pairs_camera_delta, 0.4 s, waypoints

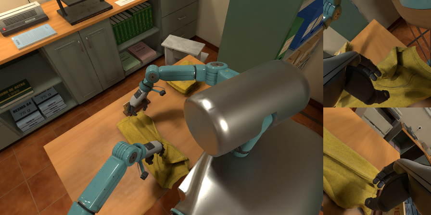R -112 19 1007, 5 60 80, -87 42 -26, 37, tips 15 21 125, 21 73 125, 4 73 125. L -26 217 843, 6 60 79, -69 60 -41, 37, tips 15 -21 124, 21 -73 126, 4 -72 126. Base. Camera 880, -5 -60 -80

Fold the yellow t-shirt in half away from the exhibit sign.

R: position x=+13 y=-16 z=-49 rotation rx=+0.7 ry=+10.7 rz=+14.0 grip=-1 thumb thumb_x=+0 thumb_y=+0 thumb_z=+0 index index_x=+0 index_y=+0 index_z=+0 middle middle_x=+0 middle_y=+0 middle_z=+0 | L: position x=-65 y=-31 z=-27 rotation rx=-1.4 ry=-14.7 rz=-19.0 grip=-1 thumb thumb_x=+0 thumb_y=+0 thumb_z=+0 index index_x=+0 index_y=+0 index_z=+0 middle middle_x=+0 middle_y=-1 middle_z=+0 | base forward=+0 left=+0 turn_left=+0.0
